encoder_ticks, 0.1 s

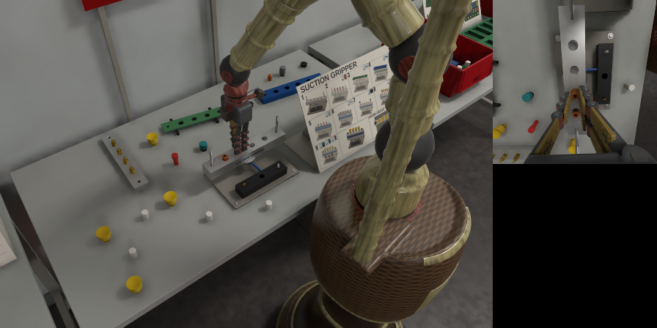R joints -14 7 33 107 -1 32 -68, 484 110 125, 0 -1 -100, -99 13 0, 16. Torso joints 284. Base. Camera -210 732 1018, 50 -47 -72, -69 -72 -1
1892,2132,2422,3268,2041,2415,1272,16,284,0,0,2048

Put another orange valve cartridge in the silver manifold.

1892,2136,2426,3267,2040,2409,1272,11,284,0,0,2048
